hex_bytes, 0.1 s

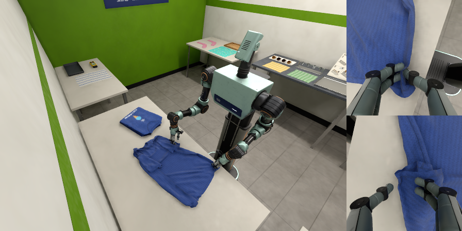R 18 1047 857, 10 98 -17, -55 -9 -83, 44, tips 0 -32 145, 12 30 146, -12 30 147. L 307 1076 650, -48 87 13, 55 18 82, 0, tips 0 4 141, 12 -8 145, -12 -9 144. Base. Camera 1895, 0 67 75, 100 0 0

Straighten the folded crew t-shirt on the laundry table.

7F583C8397CD7E47FCA7980081A8008007F28008007EC800800800800800800800FFF800800800800800800800800800800800800
